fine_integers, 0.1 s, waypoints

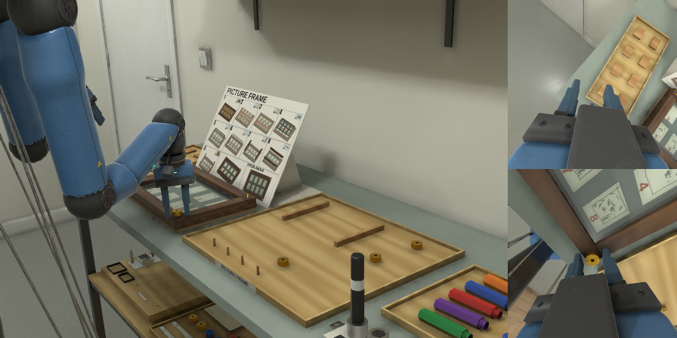R 382 -17 907, 0 1 -100, 93 -37 0, 38. L 393 576 1034, 49 29 -82, 51 -86 0, 46. Base. Camera -209 -1311 1470, 51 80 -31, 83 -55 -5
38187,-1689,90698,-25944,-17534,-182,3772,39300,57586,103410,-27561,-7501,-8581,4617,0,0,0

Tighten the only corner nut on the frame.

38152,-1668,90705,-26071,-17379,-197,3072,39308,57587,103405,-27581,-7421,-8538,4617,20,-28,4
